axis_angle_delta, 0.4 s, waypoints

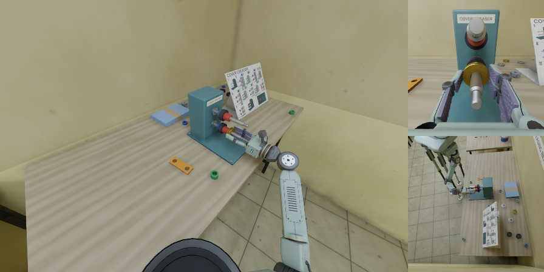R 703 -254 96, 82 57 0, 57 -82 0, 52. Base. Head -12 40. Camera 240 -17 505, 75 -15 -64, -20 -98 0

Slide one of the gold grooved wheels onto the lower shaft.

position: 0.8 0.8 0.1; rotation: -0.58 0.77 0.26 0.4; gripper: 4.0
base: 0.0 0.0 0.0
